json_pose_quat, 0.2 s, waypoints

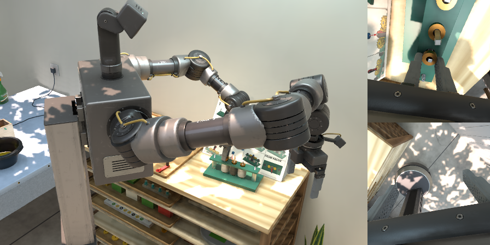R 533 -353 373, 0 0 -100, 0 -100 0, 110. L 550 206 101, -9 10 -99, -72 -70 0, 23. Base. Camera -66 -1075 1029, 27 84 -47, 95 -30 2
{"right": {"position": [0.533, -0.353, 0.373], "rotation": [0.000, -1.000, 0.000, 0.001], "gripper": 0.110}, "left": {"position": [0.550, 0.206, 0.101], "rotation": [0.027, -0.919, 0.389, 0.063], "gripper": 0.023}, "base": [0.000, 0.000, 0.000]}

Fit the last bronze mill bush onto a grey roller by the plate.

{"right": {"position": [0.532, -0.353, 0.373]}, "left": {"position": [0.550, 0.205, 0.099], "rotation": [0.027, -0.919, 0.389, 0.062], "gripper": 0.013}}
